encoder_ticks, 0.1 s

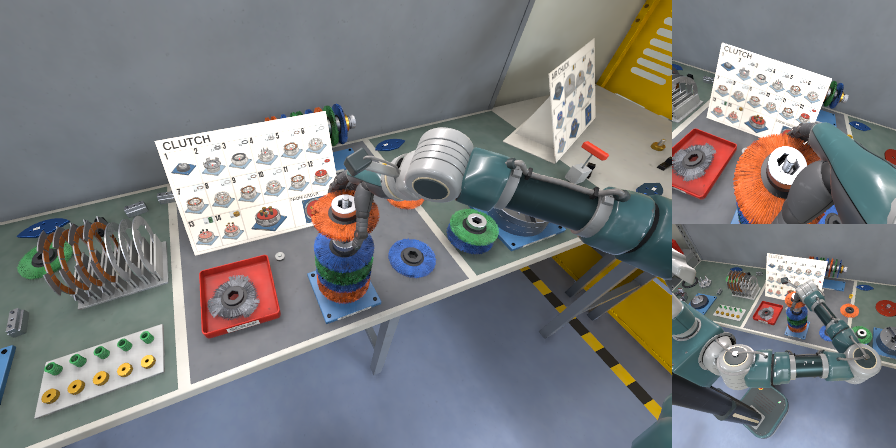R joints 76 54 -79 117 64 -55 63, 522 -46 267, -9 38 -92, 97 22 0, 96, tips 15 -21 118, 21 114 120, 4 110 123, -13 107 122, -28 104 102. Torso joints 823. Base. Head -3 49. Camera 132 -10 692, 66 -4 -75, -6 -100 0
2915,2658,1150,3382,2778,1425,2761,96,15,-21,118,21,114,120,4,110,123,-13,107,122,-28,104,102,823,0,0,2048,2009,2601

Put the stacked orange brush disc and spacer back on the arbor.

2888,2656,1142,3378,2747,1443,2766,96,14,-15,120,21,100,124,5,108,123,-12,105,122,-28,105,102,823,0,0,2048,2009,2601
